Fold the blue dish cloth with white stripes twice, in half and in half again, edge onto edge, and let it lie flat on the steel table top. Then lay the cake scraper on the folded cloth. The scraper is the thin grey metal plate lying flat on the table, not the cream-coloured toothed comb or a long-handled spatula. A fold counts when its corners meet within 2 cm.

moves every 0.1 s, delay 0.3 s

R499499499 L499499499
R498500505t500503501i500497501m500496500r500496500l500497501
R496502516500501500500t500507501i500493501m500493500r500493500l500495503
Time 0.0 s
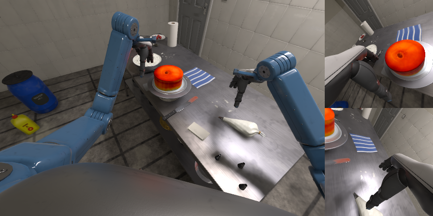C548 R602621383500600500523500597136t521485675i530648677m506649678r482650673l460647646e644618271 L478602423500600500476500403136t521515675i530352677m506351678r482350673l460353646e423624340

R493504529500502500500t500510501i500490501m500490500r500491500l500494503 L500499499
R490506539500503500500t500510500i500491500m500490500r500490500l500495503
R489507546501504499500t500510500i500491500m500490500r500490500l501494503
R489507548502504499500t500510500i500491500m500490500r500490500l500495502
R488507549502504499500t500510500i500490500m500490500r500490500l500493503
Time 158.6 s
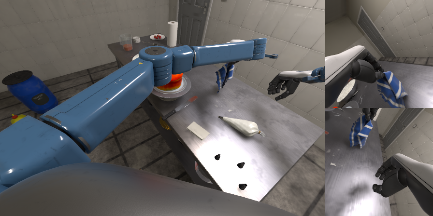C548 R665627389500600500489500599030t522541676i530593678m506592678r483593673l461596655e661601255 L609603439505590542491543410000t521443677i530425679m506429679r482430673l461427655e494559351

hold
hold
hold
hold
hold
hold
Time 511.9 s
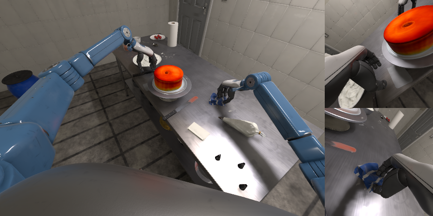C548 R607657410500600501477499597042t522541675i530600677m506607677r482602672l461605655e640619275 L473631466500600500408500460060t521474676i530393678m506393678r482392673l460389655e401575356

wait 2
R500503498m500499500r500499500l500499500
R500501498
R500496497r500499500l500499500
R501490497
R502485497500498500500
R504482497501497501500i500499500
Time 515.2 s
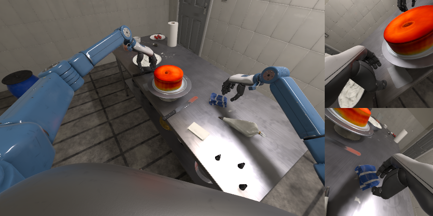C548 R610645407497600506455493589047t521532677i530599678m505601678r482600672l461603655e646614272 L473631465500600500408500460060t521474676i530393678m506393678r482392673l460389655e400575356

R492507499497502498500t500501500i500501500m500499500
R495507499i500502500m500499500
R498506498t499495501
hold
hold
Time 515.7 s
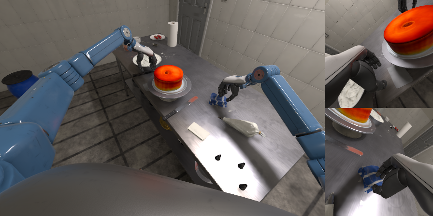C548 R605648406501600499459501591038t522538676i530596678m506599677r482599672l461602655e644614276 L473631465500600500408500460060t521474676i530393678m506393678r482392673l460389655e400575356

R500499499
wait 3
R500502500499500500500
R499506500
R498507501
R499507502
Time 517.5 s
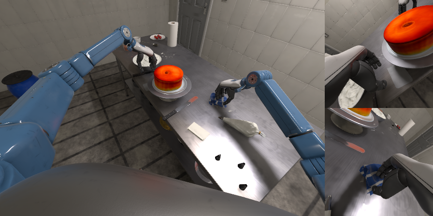C548 R604657408501600498459502591042t521535676i530598678m506599678r482599672l461602655e641616277 L473631465500600500408500460060t521474676i530393678m506393678r482392673l460389655e400575356

R500501499
R500501499i501501501
R500502499
Rm500500501
R500502498
hold
Ri500502500
Rt500498500i500504500m500501500r500502500l500501500
R500502498t500494500i500508500m500506500r500505500l500505500
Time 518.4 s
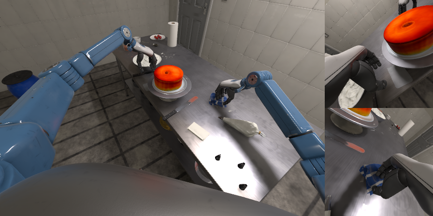C548 R604657408500600499459501591041t521535676i530597678m506598678r482599672l461602655e641617277 L473631466500600500408500460060t521474676i530393678m506393678r482392673l460389655e401575356

R501502497t500489500i500513500m500511500r500508500l500508500
R501502496500500500500t500490500i500513500m500511500r500507500l500507500
R502502496t500496500i500510500m500509500
R501502496500500500500
R501501496t500502500
R501501496500500500500i499501501m500500501
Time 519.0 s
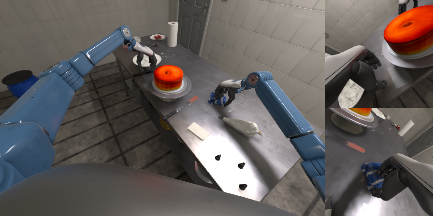C548 R604657408500600499459501591061t521525676i530608678m506607678r482607672l460609655e641617276 L473631466500600500408500460060t521474676i530393678m506393678r482392673l460389655e401575356

R501501496i500499501m500499501
Ri500497500m500498500
Ri500496500m500497500
Ri500496500m500497500
Ri500496500m500497500
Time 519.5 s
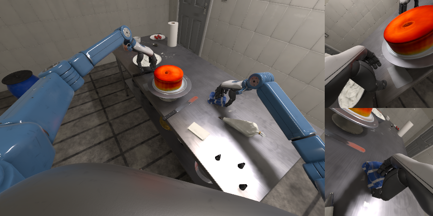C548 R605657407500600500459500591065t521526676i530613678m506612678r482608672l460610655e642617274 L473631466500600500408500460060t521474676i530393678m506393678r482392673l460389655e401575356

hold
Ri500497500m500498500
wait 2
R499500500494500497500
R499498502489500495500
R498498504486500494500
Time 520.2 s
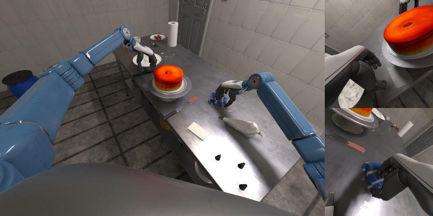C548 R605657406500600500459500591060t521526676i530607678m506607678r482608672l460610655e642617274 L473631466500600500408500460060t521474676i530393678m506393678r482392673l460389655e401575356

R498498504487500494500m500501500
R498499501491500495500
Ri501501500
Ri501502500
Ri501503500m500501500
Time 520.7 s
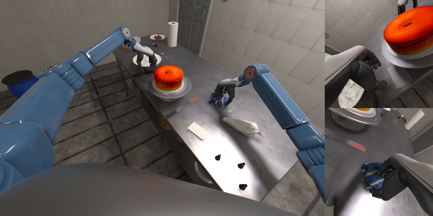C548 R605655407506599484460517590058t521526676i530605678m506606678r482608672l460611655e638611285 L473631466500600500408500460060t521474676i530393678m506393678r482392673l460389655e401575356

Rt500501500i500499500m500499500r500499500l500499500
R500502500t500505500i500496500m500496500r500495500l500496500
R500502501
R500502501t500504500i500497500m500496500r500495500l501495500
R500501501t500504500i500497500m500496500r500495500l501495500
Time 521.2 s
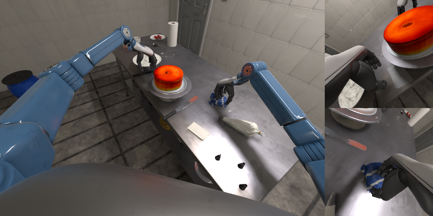C548 R604655407508598481460521589059t521526676i530605678m506607678r482608672l460610655e637610287 L473631465500600500408500460060t521474676i530393678m506393678r482392673l460389655e400575356

R499501501m500496500r500496500l500495500
R499502501t500504500i500498501
R499501501t501507499i500498500r500496500l500496500
R499501501t500500501i500502501r500499500l500500499
Rt500503499i500499500r500499500l500499500
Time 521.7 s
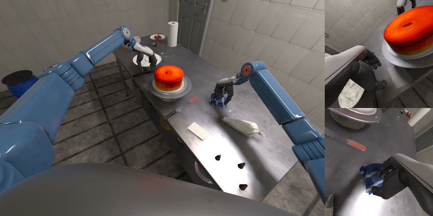C548 R604655408508598481460521589045t521533676i530598677m506599677r482599672l461602655e636610289 L473631465500600500408500460060t521474676i530393678m506393678r482392673l460389655e401575356

Rt499498500i500502501m500500501r500502500l500502500
Ri500503501
Ri500504501
hold
R501503497504500502500i500504501
R502504495508500503500i500505501
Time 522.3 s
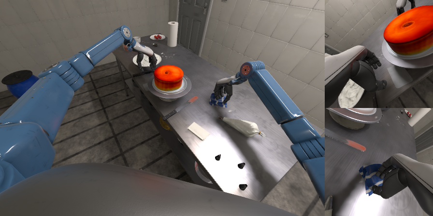C548 R604656409509598481460521589039t521536676i530595678m506597678r482599672l461601655e635610289 L473631465500600500408500460060t521474676i530393678m506393678r482392673l460389655e401575356

R503504494509500504500
R503505494509500504500m499501500
R502505495509500505500i500504501
R502505496509500504500m500501500
R502504497505500503500
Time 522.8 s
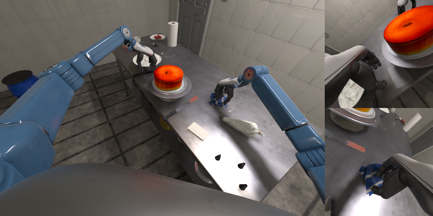C548 R604656409504600491459510591041t521535676i530597678m506597678r482599672l461601655e638613283 L473631466500600500408500460060t521474676i530393678m506393678r482392673l460389655e401575356

R501503498502500501500
hold
Rt500500501i500501500
R500504498i500501500m500499500
Ri500499500
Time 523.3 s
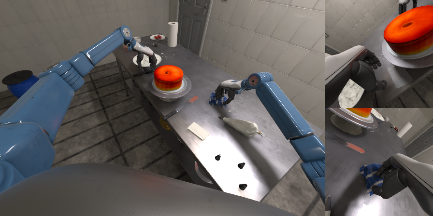C548 R604657409499600502459498591042t521535676i530600679m506598678r482599672l461601655e641618275 L473631466500600500408500460060t521474676i530393678m506393678r482392673l460389655e401575356

hold
Rt500499500
R500504499
Ri500499499
R500504499499500500500t500499500
R500504499498500499500
Ri500499500
Rm500501500
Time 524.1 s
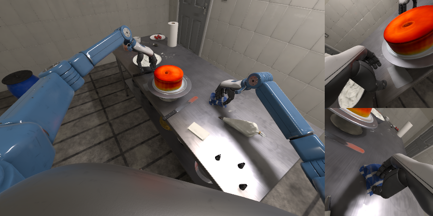C548 R604657409500600501459499591041t521535677i530598678m506597678r482599672l461601655e641618276 L473631466500600500408500460060t521474676i530393678m506393678r482392673l460389655e401575356

hold
hold
hold
hold
R500504498499500500500m500501501
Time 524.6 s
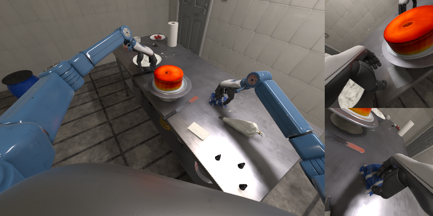C548 R604657409501600499459501591041t521535676i530597678m506597678r482599672l461601655e641617277 L473631466500600500408500460060t521474676i530393678m506393678r482392673l460389655e401575356

Rt500499501
Ri501500501
hold
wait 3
Rt501499500i500501500
R500504498499500499500
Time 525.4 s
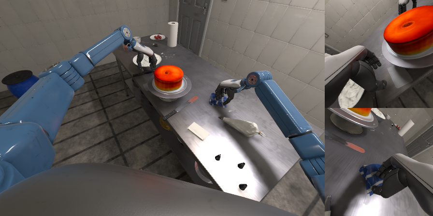C548 R604657409500600499459501591040t521536677i530597678m506598678r482599672l461601655e641617277 L473631466500600500408500460060t521474676i530393678m506393678r482392673l460389655e401575356

hold
Ri499500500
Rt500499500i499501500
hold
Rt500499499i500501500
hold
Rt500497500i500502500m500503500r500501500l500501500
R501504498t501493500i500507500m500507500r500505500l500505500
R502504497t501489500i500511500m501512500r500508500l500508500
R502503496t501485500i500516500m501516500r500510500l500510500
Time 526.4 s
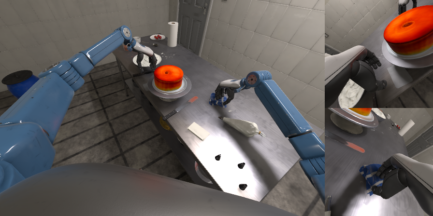C548 R604657409501600499459502591041t521535676i530597678m506597678r482599672l461601655e641617277 L473631466500600500408500460060t521474676i530393678m506393678r482392673l460389655e401575356

Rt500487500i500515500m500515500l500507500
R501503497t499496500i501511500
R501503497t499503501m500505501
R501503496500500500500i501502501m500502502
R501503496t500503500i500500501m500500501
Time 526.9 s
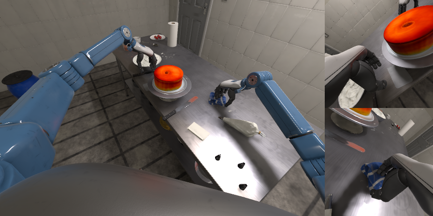C548 R604657408501600499459502591072t522519676i529612677m506613677r482610673l461613655e641617277 L473631466500600500408500460060t521474676i530393678m506393678r482392673l460389655e401575356

R501504496i500498501m499498501
R501504496499500500500i500497501m499497501
Ri500496500m500496501
R501504497499500500500i500495500m500496500
Ri500495500m500496500
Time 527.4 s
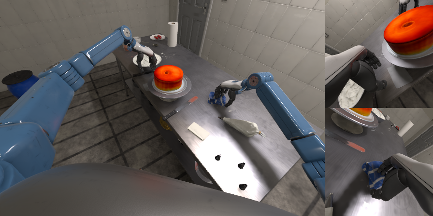C548 R605657407501600500459500591072t521523677i530617678m506616678r482610672l461613655e642618275 L473631466500600500408500460060t521474676i530393678m506393678r482392673l460389655e401575356

Ri500496500m500497500
Ri500496500m500497501
Rt500503500i500498500m500499500r500498500l500498500
Rt500507500i500496500m500498500r500495500l500495500
Rt500507499i500496499r500495500l500495500
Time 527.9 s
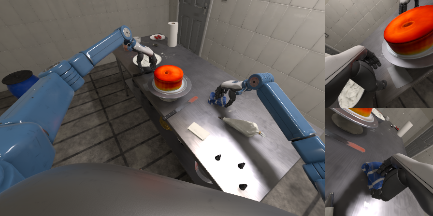C548 R605657407500600501459499591067t521523676i530611678m506611678r482610672l461613655e642618274 L473631466500600500408500460060t521474676i530393678m506393678r482392673l460389655e401575356

Rt500504500m500498500r500496500l500496500
Rm500498500r500497500l500497500
R501503498t500499500
Rt500499500r500498500l500498500 Lm500501499l501499500
R501498497r500498500 L501491498t500496500i500503500m500505499r500504500l501502500
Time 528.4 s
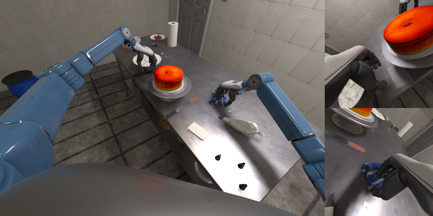C548 R605657407500600501459499591056t522530676i530607677m506608677r482605673l461607655e642618274 L473631466500600500408500460060t521474676i530393678m506393678r482392673l460389655e401575356

R501491497 L502480497t500495500i500504500m500505500r500505500l500503500
R503485495500500501500t500499500 L504465496i500504500m500504500r500505500
R505481493503500504500l500499500 L505453494t500496500i500504500m500505500r500505500l500503500
R508484490506499506500t500496500i500502500m500501500r500507500l500507500 L509447492t500497500i500504500m500505500r500505500l500504500e506476505
R510488488507499508500t500495500i500504500m500503500r500509500l500509500 L514447489500498500500t500497500i500504500m500505500r500505500
R510491488507500509500m500503500 L523453485500497500500t500496500i500504500m500505500r500505500l500504500
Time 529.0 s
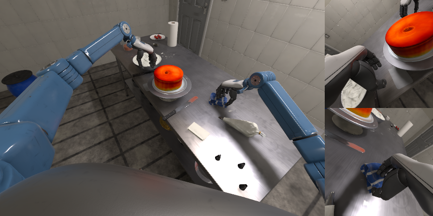C548 R605654405500600500459500591056t521529676i530606677m506607678r482602672l461605655e643617273 L474624465500600500408500460052t521470676i530397678m506398678r482397673l461392655e400572356

R510493489507500509500r500503500 L532462480499496500500i500504500m500505500r500505500l500504500
R509493489508500509500 L540476477499496500500t500496500i500504500m500505500r500505500l500505500
R510493489508500509500 L545489474500497500500t500496500i500504500m500505500r500505500l500505500e511498504
R509494489507499508500 L547497472500498500500t500496500i500504500m500505500r500505500l500505500e513499505
R507495491505499507500 L548499472500497500500t500496500i500504500m500505500r500505500l500506500e515500505
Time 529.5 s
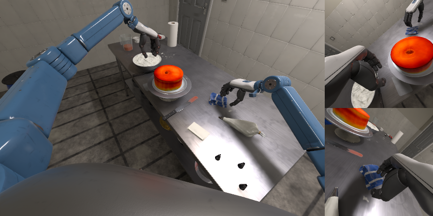C548 R609648401487598512460483590065t521524676i530610677m506610678r482610673l460614655e648619262 L483599459500600500410500456039t522465676i530403678m506406678r482406673l461398655e399562357

R504496494503500505500 L547499473500497499500t500496500i500504500m500505500r500505500l500506500e518503506
L547499472500497499500t500496500i500504500m500505500r500505500l500506500e519502506
R500499499 L547499472500497499500t500496500i500504500m500505500r500505500l501506500e522500507
R499499499500500500500 L548499472500498499500t499495500i500504500m500505500r500505500l501506500e524499507
R499499499 L548499472500498499500t499495500i500504500m500505500r500505500l500506500
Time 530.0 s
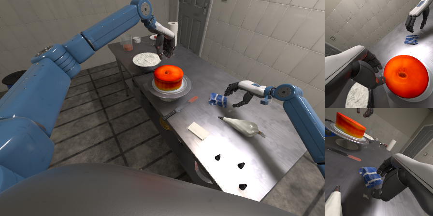C548 R612645398474594523462468587065t521523676i530610677m506610678r482611673l460614655e650623252 L508596446499600500413500450026t522459677i530410678m506414678r482414673l460407656e403561359

L547499472500497500500t500495500i500504500m500505500r500505500l500506499
L547499472500497500500t500495500i500504500m500505500r500505500l500506499
L547499472500497499500t500495500i500504500m500504500r500504500l500506500
L547502474500497499500t500495500i500504500e533500505
L547506476500497499500t500495500i500505500e537499505
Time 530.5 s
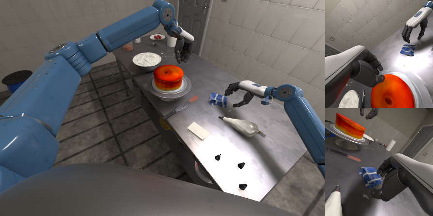C548 R612645398474594523462468587065t521523676i530610677m506610678r482611673l460614655e650623252 L534596431500600500416500446011t521452677i530416678m506423678r482422673l461417655e414560362

L547512480500497498500t500495500i500505500
L546519485500497497500t500495500i500505500
R499499499 L543527491500497497500t500495498i500502499m500502499
L540533496500497496500t502483494i499509497m500505498
L538536499499497495500t503470487i499516493m500508496
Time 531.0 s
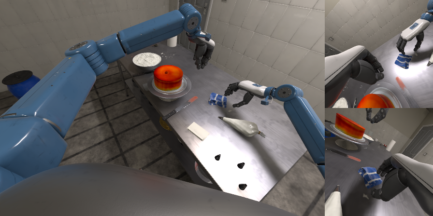C548 R612645398474594523462468587065t521523676i530610677m506610678r482611673l460614655e649623252 L559599419501600499419500441000t522444677i530423678m506427678r482426673l461423655e431560365

L536538501499497495500t502479492i499512495m500505497e532523495
L534538502500497495500t501489496i499507497m500502499e531522494
L532539501501497495500t501498499i500503499m500499501e530523493
L527539501501497496500t500502500i500501500m500499501
L521539501501498497500i500501500
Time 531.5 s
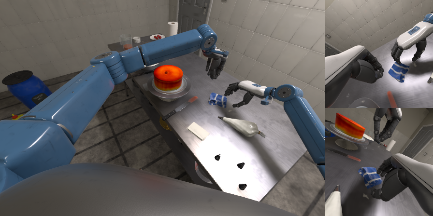C548 R612645398474594523462468587065t521523676i530610677m506610678r482611673l460614655e649623252 L582616416506600496423503437000t521438675i530425678m505429677r482426673l461423655e449569363

L514537502
L508536502501499498500
L504532502
L502527502e511513494
L501517501
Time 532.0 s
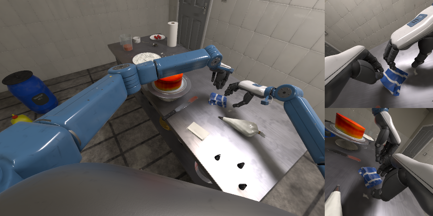C548 R612645398474594523462468587065t521523676i530610677m506610678r482611673l460614655e649623252 L596637417511599496425505434000t521441676i530424678m505428678r482426673l461423655e461580360

L499506500i500502499
L498500500t500498500
Lt501498500
hold
hold
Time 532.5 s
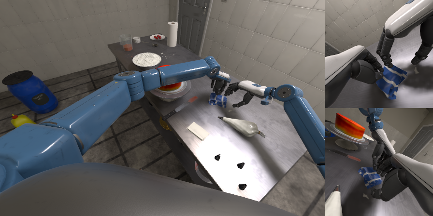C548 R612645398474594523462468587065t521523676i530610677m506610678r482611673l460614655e649623252 L598649418512599496425506434000t521441676i530424678m505428678r482426673l461423655e464586357

hold
R498498499 L497499499
R497498500
hold
L499498499
hold
Rt501500501i500501501
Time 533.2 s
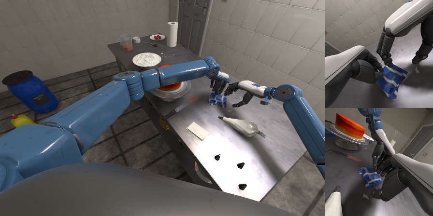C548 R611645398473594523462468587065t521523676i530610677m506610678r482611673l460614655e649623252 L598649418512599497426507434000t521440676i530424678m505428678r482426673l461423655e464586358

Rt526505501i501517500m500508502r500502500
Rt560541489i503546493m500537503r499517501l498506499
Rt571572466i506576472m500570493r497543498l492525493
Rt543591444i506568464m501585471r495569483l488541483
Rt497582442i504536474m501569465r494570467l488543474
Rt479551462i501513487m504548468l492528480 Li500501500m500502500r500504500l500504500
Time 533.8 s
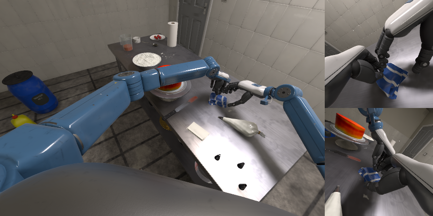C548 R611645398473594523462468587073t571548672i532647674m505638682r482624674l459619654e649623252 L598649418512599497425507434000t521440676i530424678m505428678r482426673l461423655e464586358

Rt491517486i498503497m504516485l497511490
Rt496498503i494485514m504491507r499500500l499503498
Rt494478515i489445534m506431528r501467522l501486510
Rt480459518i484405534m509371500r506394521l508438521
Rt464444508i489393516m512376452r510366467l520396489
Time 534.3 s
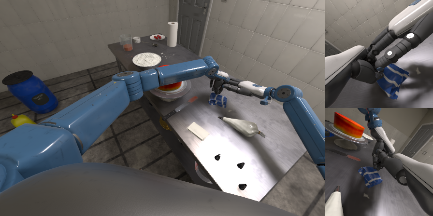C548 R612646397473594523464468588039t587643607i539697646m497711651r475703641l445668628e649623252 L597648419514599496426508433000t521441676i530425678m505429678r482430673l461427655e463586358

Rt455444492i498425497m507431436r508407428l520413449 Lm501498499r500496500l500497500
R499498499t468462489i502469495r504469438l525465441 Ll500496500
Rt487484494r501497476l506495469 Lm500499500
Rt495497497i500498500m500499492r501500494l498500493
Rt497497499i499498500m500500493l500500497 L498500499
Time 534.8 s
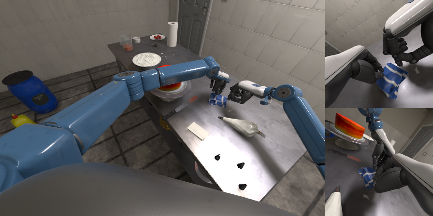C548 R611645398474594524463468587000t541573620i525572678m508563617r485558606l468557603e649623252 L598649418512599497426507434000t521441676i530425678m506428677r482428673l461425655e464586358

Rt498497499 L498507499
Rt499498499 L498514499
Ri500499500 L498518499
Ri500498500 L498515499
Ri500500501 L499508499t502483494i499510496m501506498r500504500l500504500
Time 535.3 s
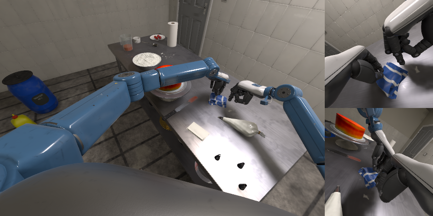C548 R611645398474594523462468587000t530563614i524568676m509562606r486557594l468555585e649623252 L598651418512599497425507434000t521441676i530425678m505428678r482426673l461423655e464586357

Lt504469487i499517493m501510496
Lt505464483i498520491m501511495
hold
hold
L498501499i500521491
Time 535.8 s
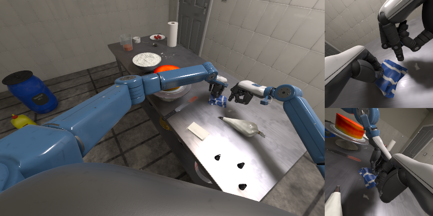C548 R611645398474594523462468587000t530562614i525567677m509562606r486557594l469555584e649623252 L598657418512599497425507434000t521437675i530425678m506430677r482430673l460427655e465590356

L499503498
L499504498
L499504498
L499504499
hold
